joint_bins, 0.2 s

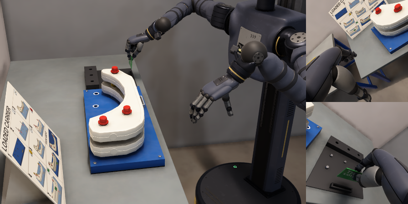R joints 103 106 -113 136 -151 66 -104, 410 -474 111, 21 -15 -97, 82 -50 26, 0, tips 14 43 124, 17 53 125, 7 44 70, -10 40 61, -21 39 56. L joints 65 55 -30 93 72 -92 4, 578 355 258, 0 0 -100, -94 35 0, 96, tips 15 12 123, 21 -106 124, 4 -106 125, -13 -107 122, -28 -104 102. Torso joints 631. Base. Camera 1308 1228 903, -45 -76 -47, -86 51 1

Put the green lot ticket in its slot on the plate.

126 96 129 136 126 157 156 0 128 128 128 128 128 128 128 128 127 128 128 126 129 129 127 128 128 128 129 128 128 128 255 128 128 128 128 128 128 128 128 128 128 128 128 128 128 128 128 128 128 128
